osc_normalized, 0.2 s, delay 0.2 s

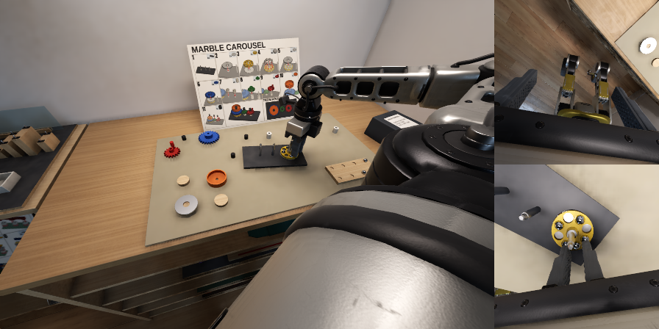R 286 -475 848, -1 0 -100, 6 -100 0, 18. L 317 128 1114, 0 0 -100, 0 -100 0, 110. Base. Head -46 46. Camera 96 -58 1227, 49 -50 -72, -72 -70 0

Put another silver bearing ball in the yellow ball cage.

[-0.005, -0.005, 0.142, 0.000, 0.000, 0.000, 0.67, 0.000, 0.000, 0.000, 0.000, 0.000, 0.000, -1.00, 0.000, 0.000, 0.000, 0.000, 0.000]
